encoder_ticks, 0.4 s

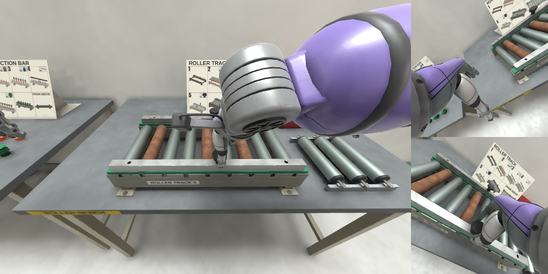R joints 144 33 -95 131 -110 89 -81, 448 -36 948, 0 0 -100, 100 0 0, 28, tips 15 17 125, 15 77 126, 6 43 74, -10 40 66. L joints 21 76 60 129 88 -103 27, 366 386 1031, 0 0 -100, -100 0 0, 96, tips 15 12 123, 21 -106 124, 4 -106 125, -13 -107 122. Torso joints 306. Base. Head 0 39. Camera 203 0 1199, 78 0 -63, 0 -100 0
3691,2429,969,3542,798,3056,1123,28,15,17,125,15,77,126,6,43,74,-10,40,66,2291,2909,2728,3513,3053,878,2352,96,15,12,123,21,-106,124,4,-106,125,-13,-107,122,306,0,0,2048,2048,2490

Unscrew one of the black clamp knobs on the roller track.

3696,2305,964,3460,886,3240,1438,29,15,17,125,15,77,126,6,43,74,-10,41,65,2291,2908,2729,3513,3054,878,2352,96,15,12,123,21,-106,124,4,-106,125,-13,-107,122,306,0,0,2048,2048,2490
